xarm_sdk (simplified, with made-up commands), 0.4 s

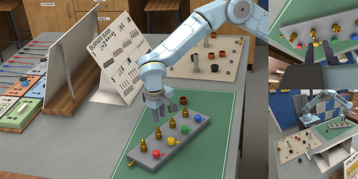R 572 340 116, 0 0 -100, -43 -90 0, 24. Base. Camera 261 1320 860, 31 -80 -52, -95 -30 -11
arm.set_servo_cartesian([571.7, 339.7, 116.1, 179.9, -0.2, -25.2])
arm.set_gripper_position(287)
base.move(0.0, 0.0, 0.0)

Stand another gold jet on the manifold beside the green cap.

arm.set_servo_cartesian([551.4, 263.1, 133.3, 180.1, 0.2, -23.5])
